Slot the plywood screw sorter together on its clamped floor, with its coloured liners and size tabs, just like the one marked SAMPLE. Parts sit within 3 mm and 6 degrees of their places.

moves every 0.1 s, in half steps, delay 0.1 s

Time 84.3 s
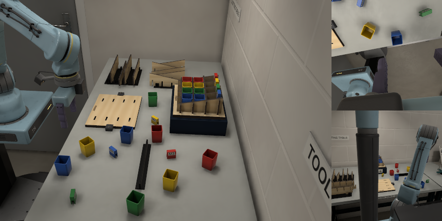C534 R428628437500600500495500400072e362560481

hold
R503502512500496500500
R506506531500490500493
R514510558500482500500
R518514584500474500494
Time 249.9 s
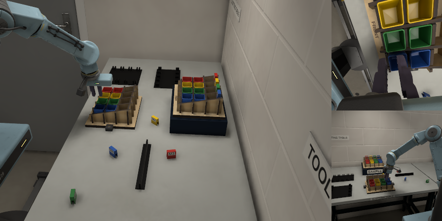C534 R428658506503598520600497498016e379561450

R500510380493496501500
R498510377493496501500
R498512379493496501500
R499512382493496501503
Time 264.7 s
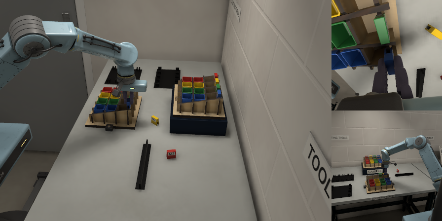C534 R461662504500600501600500494011e400580459

R500516500
R500510500
hold
R500506500
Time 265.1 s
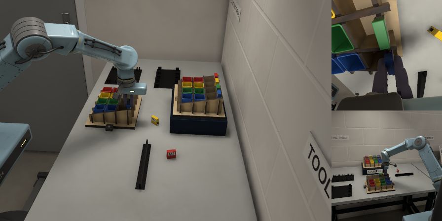C534 R461664504500600500600500494011e401580459

hold
R500500500500500500500
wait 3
R500500500500500500513
hold
hold
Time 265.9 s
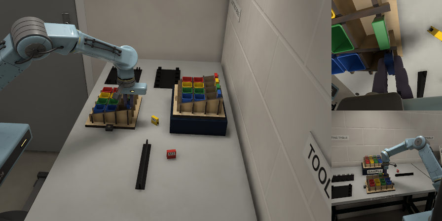C534 R461664504500600500600500494013e401580459

hold
hold
R500488500
R498472499
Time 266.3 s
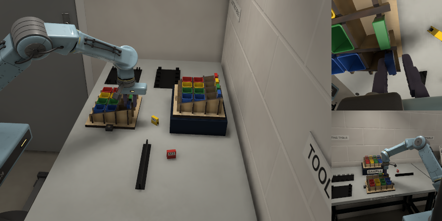C534 R461664504500600500600500494024e400580459

R503460499500492500500
R512458497500484500500
R527472494500476500500
R539492491500466500500
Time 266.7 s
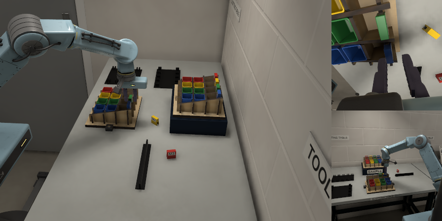C534 R462656503501600500600499502024e400579459

R556518487500448500500
R573534483500432500500
R580544480500426500500
R575544482500430500500
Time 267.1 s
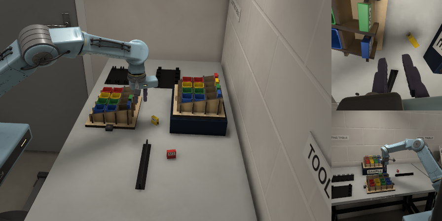C534 R476660500500600500590500543024e409592459

R558538486500444500500
R536530492501464498500
R517516496499482497500
R507506499
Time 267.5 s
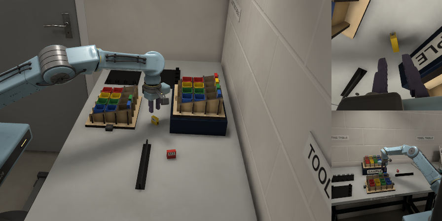C534 R487667498500600500569500572024e415602461

hold
hold
R498508504
R498516510
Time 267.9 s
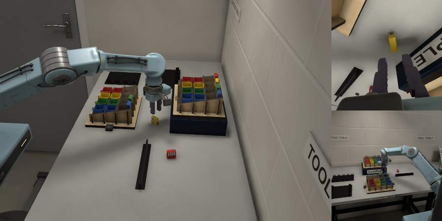C534 R487668498501600500569500573024e415603461

R497526512502502501500
R498530510
R498538506500502500500
R500542504
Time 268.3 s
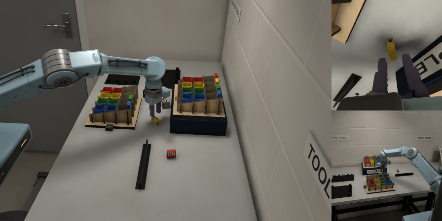C534 R486674500500600500569499572024e416606462

R503532503
R505518504
hold
hold
